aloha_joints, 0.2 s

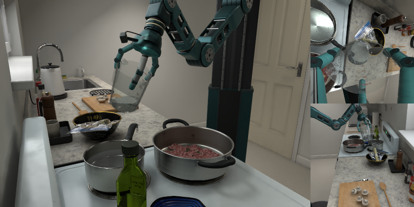R joints 27 46 90 5 -106 121, 541 -304 1196, -11 -50 -86, -88 -35 32, 110, tips 0 -64 153, 54 31 153, -55 31 153. Torso joints 832. Camera 1253 7 1312, -92 -30 -26, -31 95 0
[0.466, 0.798, 1.576, 0.080, -1.854, 2.116, 0.74, 0.000, -0.064, 0.153, 0.054, 0.031, 0.153, -0.055, 0.031, 0.153, 0.832]

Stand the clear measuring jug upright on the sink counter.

[0.481, 0.754, 1.687, 0.078, -1.893, 2.201, 0.65, 0.000, -0.035, 0.152, 0.021, -0.001, 0.145, -0.022, 0.000, 0.146, 0.832]
